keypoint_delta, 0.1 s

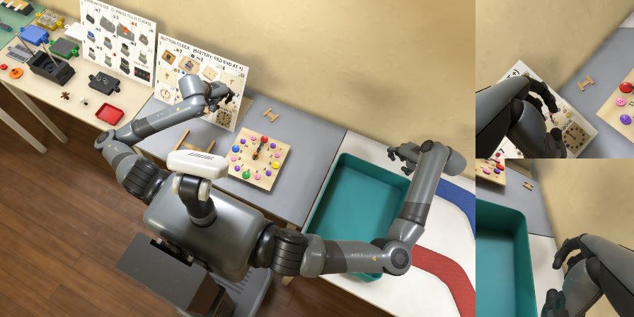R 543 1136 535, 0 100 -1, -42 1 91, 18, tips 17 22 108, 26 70 109, 6 44 75, -13 40 66. L -99 1071 764, 0 100 0, -67 0 -74, 12, tips 17 -26 108, 26 -66 109, 6 -44 75, -13 -40 67. Base. Camera 1283, -3 89 45, 100 4 0

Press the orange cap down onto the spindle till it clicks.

R500500500502500496498500504t500500500i500500500m500500500r500500499 L445502520496500496502501502t500500500i500500500m500500500r500500499
